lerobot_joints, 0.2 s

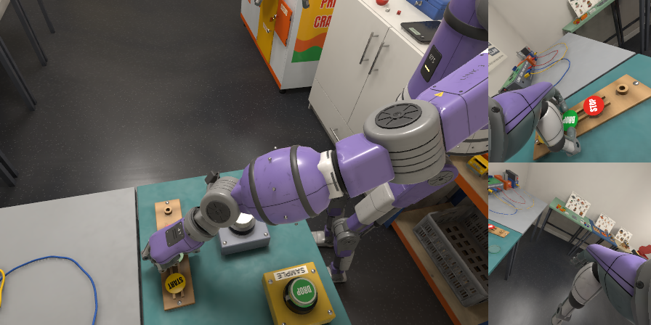R joints 94 49 -66 131 -117 100 -105, 400 -127 341, 0 0 -100, 100 0 0, 96, tips 15 -12 123, 21 106 124, 4 106 125, -13 107 122. L joints 78 35 -108 39 75 -26 43, 614 390 12, 0 0 -100, -95 -32 0, 21, tips 16 -20 106, 17 -70 107, 6 -44 74, -10 -40 66. Torso joints 533. Camera 504 661 649, -4 -65 -76, -100 -1 7
{"right_j1.pos": 93.6, "right_j2.pos": 48.9, "right_j3.pos": -66.3, "right_j4.pos": 131.5, "right_j5.pos": -116.7, "right_j6.pos": 99.6, "right_j7.pos": -105.5, "right_grip.pos": 100, "right_thumb_x.pos": 14.9, "right_thumb_y.pos": -11.9, "right_thumb_z.pos": 123.1, "right_index_x.pos": 21.1, "right_index_y.pos": 105.6, "right_index_z.pos": 124.2, "right_middle_x.pos": 3.9, "right_middle_y.pos": 106.2, "right_middle_z.pos": 125.3, "right_ring_x.pos": -12.5, "right_ring_y.pos": 106.7, "right_ring_z.pos": 121.6, "left_j1.pos": 78.3, "left_j2.pos": 35.4, "left_j3.pos": -107.7, "left_j4.pos": 38.5, "left_j5.pos": 74.5, "left_j6.pos": -26.0, "left_j7.pos": 42.8, "left_grip.pos": 22, "left_thumb_x.pos": 16.2, "left_thumb_y.pos": -20.3, "left_thumb_z.pos": 106.2, "left_index_x.pos": 16.9, "left_index_y.pos": -69.9, "left_index_z.pos": 107.2, "left_middle_x.pos": 5.9, "left_middle_y.pos": -43.6, "left_middle_z.pos": 73.5, "left_ring_x.pos": -9.9, "left_ring_y.pos": -40.4, "left_ring_z.pos": 65.8, "t1.pos": 532.8}

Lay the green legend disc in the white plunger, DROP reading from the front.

{"right_j1.pos": 93.6, "right_j2.pos": 48.9, "right_j3.pos": -66.3, "right_j4.pos": 131.5, "right_j5.pos": -116.7, "right_j6.pos": 99.7, "right_j7.pos": -105.5, "right_grip.pos": 100, "right_thumb_x.pos": 14.9, "right_thumb_y.pos": -11.9, "right_thumb_z.pos": 123.1, "right_index_x.pos": 21.1, "right_index_y.pos": 105.6, "right_index_z.pos": 124.3, "right_middle_x.pos": 3.9, "right_middle_y.pos": 106.2, "right_middle_z.pos": 125.3, "right_ring_x.pos": -12.6, "right_ring_y.pos": 106.7, "right_ring_z.pos": 121.6, "left_j1.pos": 78.3, "left_j2.pos": 35.4, "left_j3.pos": -107.7, "left_j4.pos": 38.5, "left_j5.pos": 74.5, "left_j6.pos": -26.0, "left_j7.pos": 42.7, "left_grip.pos": 6, "left_thumb_x.pos": 17.2, "left_thumb_y.pos": -24.3, "left_thumb_z.pos": 105.2, "left_index_x.pos": 17.9, "left_index_y.pos": -65.9, "left_index_z.pos": 106.2, "left_middle_x.pos": 5.9, "left_middle_y.pos": -43.6, "left_middle_z.pos": 70.9, "left_ring_x.pos": -9.9, "left_ring_y.pos": -40.4, "left_ring_z.pos": 63.2, "t1.pos": 532.8}
